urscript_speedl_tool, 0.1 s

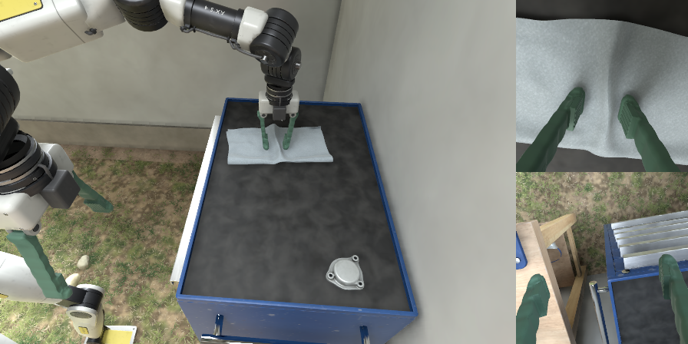R -263 402 221, 0 100 0, 7 0 100, 124. L 52 582 645, 0 100 0, 100 0 2, 40. Camera 599, 0 74 67, 100 0 0

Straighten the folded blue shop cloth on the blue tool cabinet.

speedl(in_tool([0.000, -0.001, 0.000, 0.00, 0.00, 0.00]), a=5) # right
rq_move(0) # right
speedl(in_tool([-0.008, 0.000, 0.003, -0.02, 0.00, 0.00]), a=5) # left
rq_move(192) # left
